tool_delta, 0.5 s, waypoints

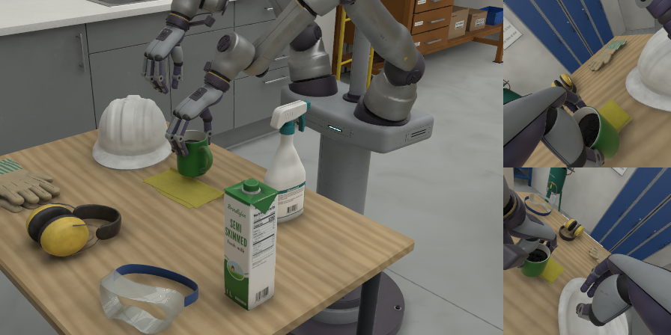R -210 499 1504, 6 100 3, -69 7 -72, 20, tips 16 33 137, 24 70 138, 6 70 138, -14 71 134. L -136 594 1343, 1 100 1, 81 -1 59, 70, tips 17 -9 137, 26 -95 138, 6 -96 138, -15 -89 134. Camera 699, 1 44 90, 100 -2 0

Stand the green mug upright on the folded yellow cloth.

R500500500500500500499t500500500i500500500m500500500r500500500 L482456519501500500485t502469495i498520498m500512498r500500500
